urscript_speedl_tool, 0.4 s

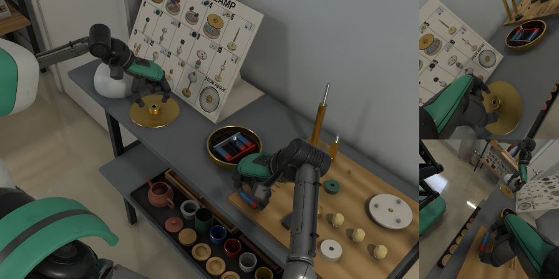R 94 751 580, 0 100 0, -68 0 73, 29, tips 15 15 124, 15 75 125, 6 44 71, -10 41 64, -21 39 57. L -144 744 891, 0 100 0, -95 0 -31, 29, tips 15 -17 124, 15 -77 125, 6 -44 75, -10 -40 66, -21 -39 59. Base. Camera 770, 1 71 71, 100 -1 0

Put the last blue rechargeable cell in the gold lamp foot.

speedl(in_tool([-0.011, 0.018, -0.030, 0.00, 0.00, 0.00]), a=5) # right
rq_move(218) # right
set_thumb([0.000, 0.004, -0.001]) # right
set_index([-0.001, -0.003, 0.000]) # right
set_middle([0.000, 0.000, -0.010]) # right
set_ring([0.000, 0.000, -0.009]) # right
set_little([0.002, 0.003, -0.003]) # right
speedl(in_tool([0.000, 0.000, 0.000, 0.00, 0.00, 0.00]), a=5) # left
rq_move(179) # left
set_thumb([0.000, 0.000, 0.000]) # left
set_index([0.000, 0.000, 0.000]) # left
set_middle([0.000, 0.000, 0.000]) # left
set_ring([0.000, 0.000, 0.000]) # left
set_little([0.000, 0.000, 0.000]) # left
set_base([0.000, 0.000, 0.000])
